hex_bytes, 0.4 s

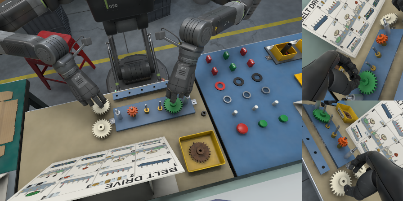R -232 589 313, 0 100 0, 69 0 -73, 39, tips 15 19 124, 24 74 125, 6 74 125, -10 41 66, -21 39 60. L 55 563 310, 0 100 0, 38 0 93, 11, tips 15 -33 124, 24 -58 125, 7 -60 126, -10 -43 56, -22 -42 50. Base. Camera 673, -4 89 45, 100 5 0

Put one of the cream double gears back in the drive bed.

7D97E28B880080080B9708008008008008008008008008008008008008008008008047FC8047FE8007F1FFF800800800800800800800800800800800800800800800800800800
